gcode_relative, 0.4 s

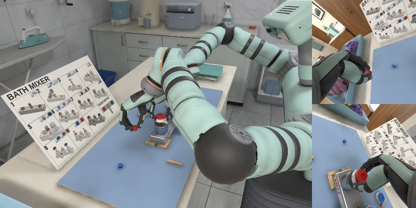R 549 89 116, 0 0 -100, 86 50 0, 34, tips 13 15 104, 20 61 105, 5 62 105. L 542 293 211, 0 0 -100, -79 -61 0, 9, tips 13 -28 104, 20 -50 105, 6 -50 105. Base. Camera 264 759 587, 36 -79 -50, -92 -40 -3

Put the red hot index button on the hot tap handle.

T1 G91 G1 X-0.8 Y-0.3 Z-2.3 A0.0 B0.0 C0.0 S19.1
T2 G91 G1 X0.0 Y0.0 Z0.0 A0.0 B0.0 C0.0 S0.0
